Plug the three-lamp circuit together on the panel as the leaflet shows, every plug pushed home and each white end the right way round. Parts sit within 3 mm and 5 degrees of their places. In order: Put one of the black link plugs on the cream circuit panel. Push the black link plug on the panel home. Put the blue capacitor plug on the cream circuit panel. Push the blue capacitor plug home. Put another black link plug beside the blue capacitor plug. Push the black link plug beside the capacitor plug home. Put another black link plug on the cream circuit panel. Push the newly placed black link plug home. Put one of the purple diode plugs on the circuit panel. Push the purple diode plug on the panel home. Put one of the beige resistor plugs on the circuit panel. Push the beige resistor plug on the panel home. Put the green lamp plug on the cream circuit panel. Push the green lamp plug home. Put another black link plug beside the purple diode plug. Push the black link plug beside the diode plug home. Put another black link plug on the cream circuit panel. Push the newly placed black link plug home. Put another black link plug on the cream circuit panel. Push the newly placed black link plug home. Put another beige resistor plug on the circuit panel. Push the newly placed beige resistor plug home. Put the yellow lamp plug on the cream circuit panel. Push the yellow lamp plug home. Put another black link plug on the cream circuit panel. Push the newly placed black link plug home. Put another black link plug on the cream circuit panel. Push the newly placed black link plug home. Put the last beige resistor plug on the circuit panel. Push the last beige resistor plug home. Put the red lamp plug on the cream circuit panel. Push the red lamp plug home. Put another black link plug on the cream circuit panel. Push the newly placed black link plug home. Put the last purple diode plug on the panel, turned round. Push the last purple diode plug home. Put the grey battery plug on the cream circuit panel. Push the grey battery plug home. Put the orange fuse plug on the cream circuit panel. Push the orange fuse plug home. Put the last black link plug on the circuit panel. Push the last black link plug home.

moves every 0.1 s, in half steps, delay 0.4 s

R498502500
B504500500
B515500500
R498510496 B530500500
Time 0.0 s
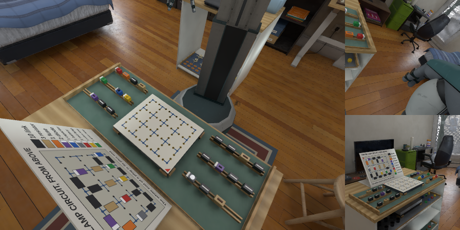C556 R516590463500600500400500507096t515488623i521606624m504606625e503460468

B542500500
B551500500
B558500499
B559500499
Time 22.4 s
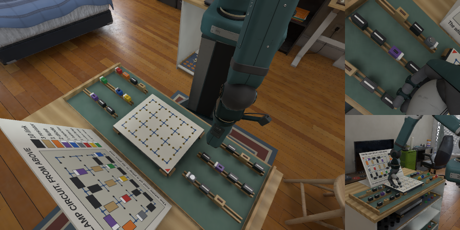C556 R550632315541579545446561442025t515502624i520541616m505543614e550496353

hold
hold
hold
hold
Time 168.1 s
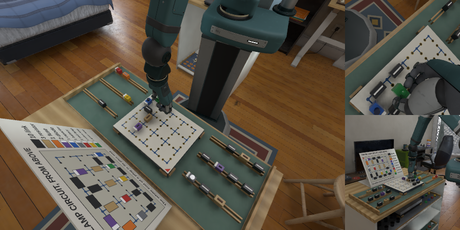C556 R490625351451580535565560453011t518548621i523573600m505575605e522489373

R500528500
R500520502
R498514500
hold
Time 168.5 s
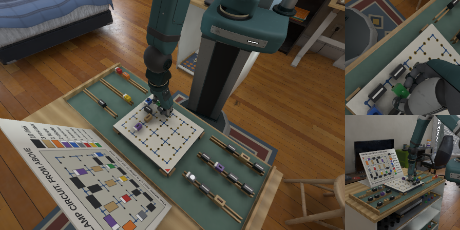C556 R490630350451580535565560454011t518548621i523573600m505575605e520492371

R500508500
hold
hold
hold
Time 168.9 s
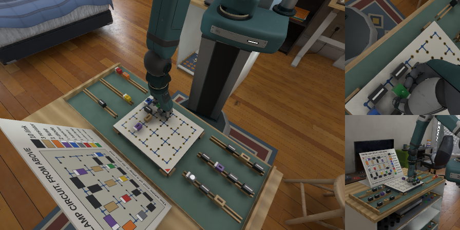C556 R490632350451580535565560454011t518548621i523573600m505575605e519494370

R502508500
R502510500500498500500
R502512500
R500514500
R500514500
R498514500
R498514502
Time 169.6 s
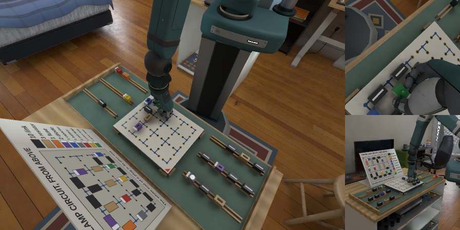C556 R491632350450580535565560454011t518548621i523573600m505575605e520494370

R498514502
Rt501508496
R500512500
Rt500508496
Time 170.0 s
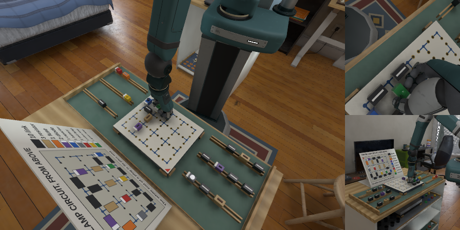C556 R490634350450580535565560454011t518548621i523572599m505575605e519495369

hold
hold
Rt496491503i500499500
Rt496490503i500499500
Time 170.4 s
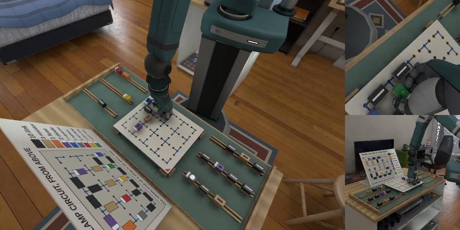C556 R490634350450580535565560454010t518548621i523572599m505574605e519495369

Rt496490503i500501500
Rt499496501i500501500
Rt502502500m500501500
hold
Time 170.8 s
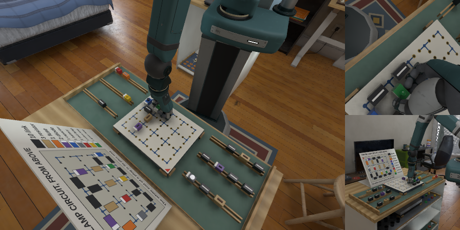C556 R490635350450580535565560454017t514540624i522571599m505574605e519496369

hold
hold
Rt500501500
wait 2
R500506500
R500504500
R502498500
R502492498
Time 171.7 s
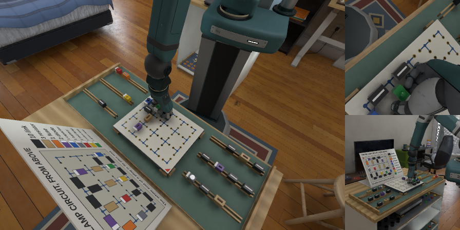C556 R490634350450580535565560454017t516542624i523572599m505575605e519496369

R502488500
R500488500
R504490500
R510496499
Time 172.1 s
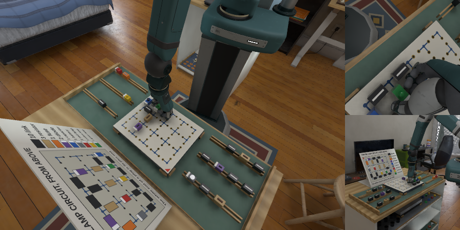C556 R491632350450580535565560454017t516542624i523572599m505575605e520494370

R516500496
R521504493
R519506494
R513508494
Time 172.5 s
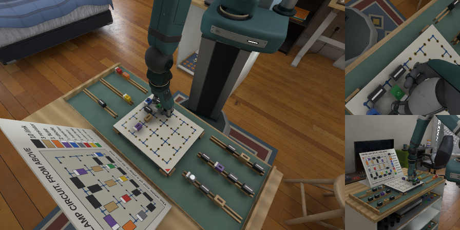C556 R492629350450580534565560454017t516542624i523572599m505575605e522491371

hold
R502510498
R500512500
R500516500
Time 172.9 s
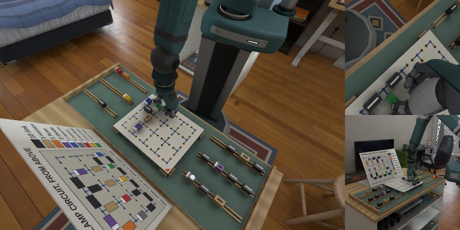C556 R496628349450580534565560454017t516542624i523572599m505575605e524490370

R500518500
R502518498
R501516496
R500518496t499501499
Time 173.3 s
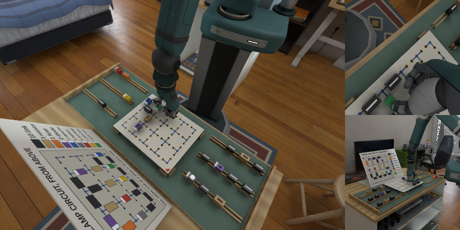C556 R496629348450580535565560454017t516542624i523572599m505575605e524491369

R500520498t500502498
R500520500t499502498
R500520500t500506497
R498520502t501511496
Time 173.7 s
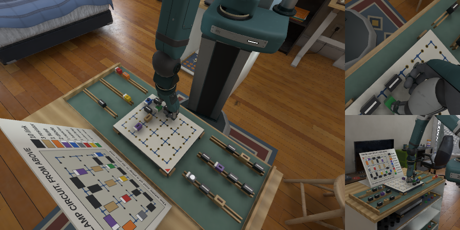C556 R496631348450580535565560454019t516540624i523572599m505575605e523492368

R498518502t502517494
R498516500t502516494
R500516500
Rt503514495
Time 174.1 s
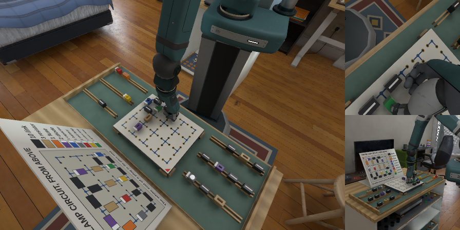C556 R496632348450580535565560454018t515541623i523572599m505575605e523493368

hold
hold
R502514502t502508497
R502512502
R500504502
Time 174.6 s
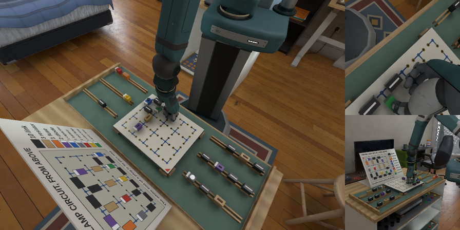C556 R496632348450580534565560454017t516542623i523572599m505575605e523494367

R500494502
R500486500
R500482498t499503499
R498484498
R498490500500502500500
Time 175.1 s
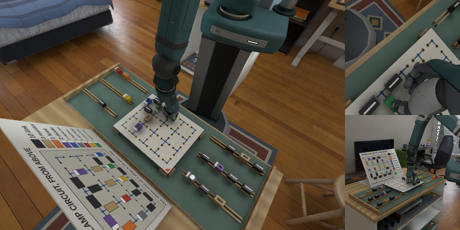C556 R496631348450580535565560454011t517548621i523572599m505575605e523492368

R496500500500504500500t499500500
R492506501500506500500
R486508504500510500500
R482508504500512500500
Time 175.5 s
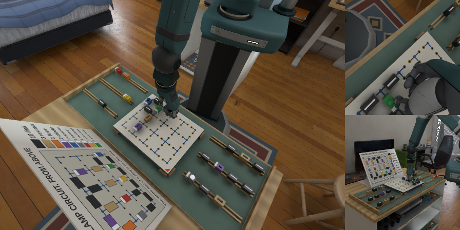C556 R496626348451580535565560454008t517550620i523572599m505575605e525489371

R478508503500516500500
R474508503500520500500
R468508504500522500500
R464508504500526500500
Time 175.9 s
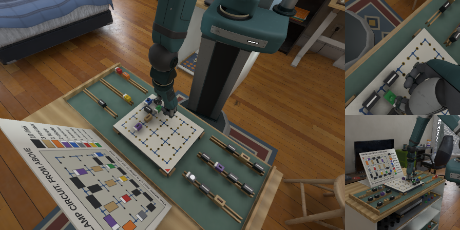C556 R493626348454580539561560449008t516550620i523572599m505575605e524489371

R461508507500528500500
R457506507500530500500
R454506506500532500500
R454508506500532500500
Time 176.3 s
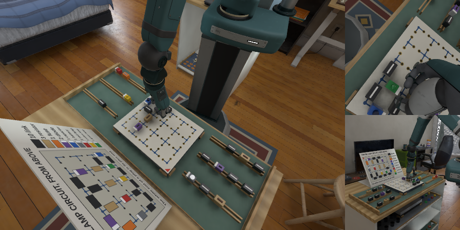C556 R487626349460580546552560440008t516550620i523572599m505575605e520491373

R454508506500532500500
R454508506500532500500
R455508508500532500500
R455508508498532502500
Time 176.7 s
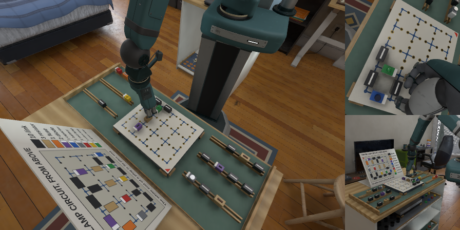C556 R477625351473580554536561429008t516550620i523572599m505575605e514494375

R455510508498532502500
R455508508500534500500
R457508507500532500500
R455510508500532500500
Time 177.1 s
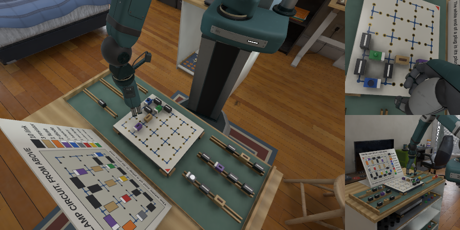C556 R468626353487580559518561422008t516550620i523572599m505575605e509498377

R453508508500532500500
R453508510500532500500
R455508510500532502500
R455508508498532502500
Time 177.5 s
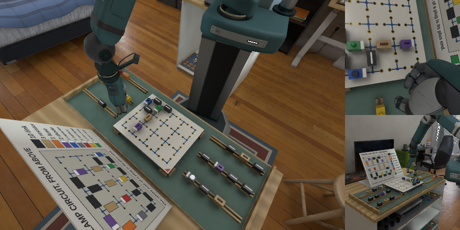C556 R458626355502579561497561421008t516550620i523572599m505575605e504502379

R457508509500530500500
R459508507500528500500
R463510507500526500500
R467508506500524500500
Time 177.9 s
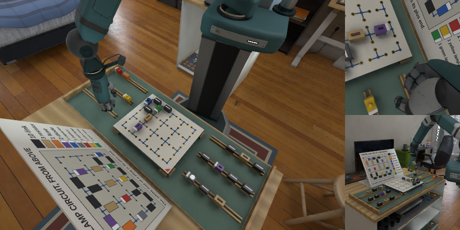C556 R449626356517580558477561424008t516550620i523572599m505575605e499507382

R472508505500520502500
R478510505498516502500
R484512504500512500500
R486514504500508500500
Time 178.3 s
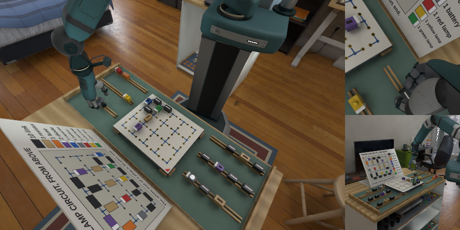C556 R440626358530579553461561431008t516550620i523572599m505575605e495513384

R492522503500506500500
R496530500
R498534500
R498534500
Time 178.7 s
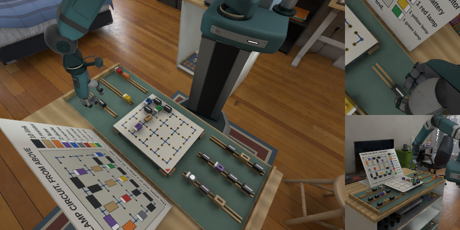C556 R437627359534579550456561434008t516550620i523572599m505575605e493516385

R498532500
R500526500
R500520500
hold
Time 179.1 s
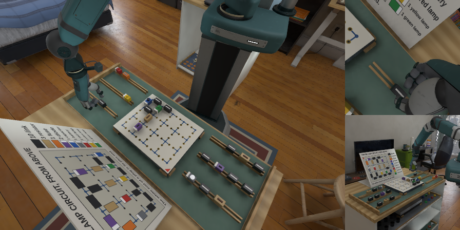C556 R436633359535579550455561435008t516550620i523572599m505575605e491520385

R500510500
hold
hold
hold
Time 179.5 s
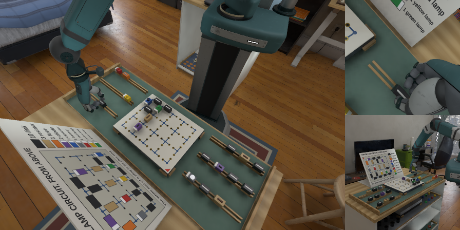C556 R436635359535579550455561435008t516550620i523572599m505575605e490522384

R498508498500502500500
R498510498
R498516500
R500520500
R500522500
R500524500
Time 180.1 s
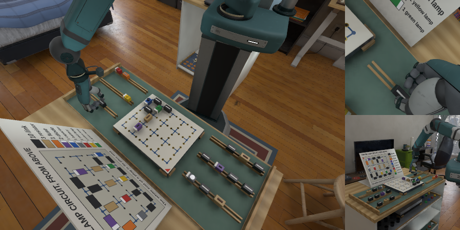C556 R436635358535579550454561435008t516550620i523572599m505575605e490523384

R500524500t502501500
R500526502t503502500
R503526506t503503499
R507524507
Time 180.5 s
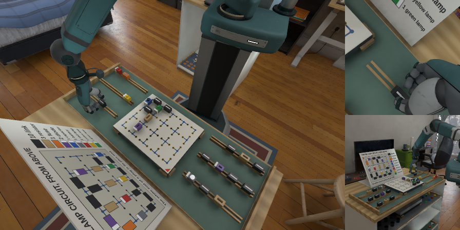C556 R436637358535580550454561435011t516547621i523572599m505575605e490524384

R507524507
R507524507t501504499
Rt501502500
R505524505
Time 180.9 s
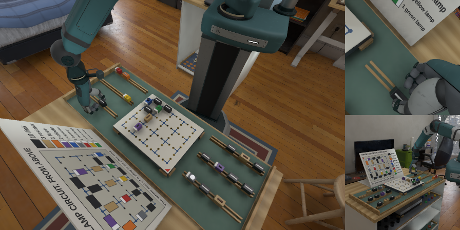C556 R435637358534580549454560435014t517545621i523572599m505575605e490525384

hold
Rt500502499
Rt499508497
Rt499505498
hold
